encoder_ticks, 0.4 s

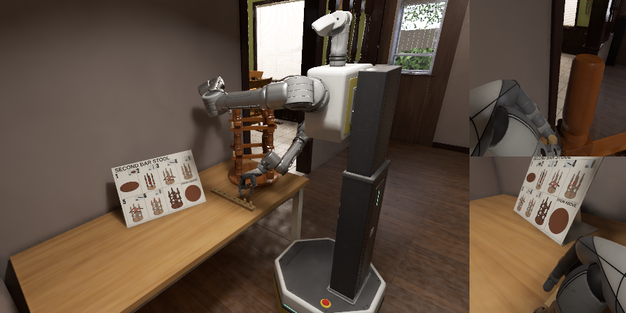R joints 37 17 -94 92 -12 -38 114, 402 190 676, -20 54 -82, 93 37 2, 13, tips 15 30 134, 16 72 136, 7 47 80, -11 44 72. L joints 76 27 -57 66 103 -56 11, 738 -80 1016, -39 -42 -82, -72 70 -1, 1, tips 17 -38 133, 17 -61 135, 7 -49 67, -12 -47 60. Torso joints 727. Base. Camera -406 1129 1411, 63 -68 -39, -75 -67 -4
2465,2242,975,3095,1909,1612,3346,13,15,30,134,16,72,136,7,47,80,-11,44,72,2912,2350,1401,2802,3217,1415,2178,1,17,-38,133,17,-61,135,7,-49,67,-12,-47,60,727,0,0,2048

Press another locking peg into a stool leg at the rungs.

2465,2242,975,3095,1909,1612,3346,13,15,29,135,16,72,135,7,47,80,-11,43,71,2905,2352,1396,2817,3208,1427,2185,0,19,-63,123,23,-36,123,7,-48,68,-12,-47,60,727,0,0,2048
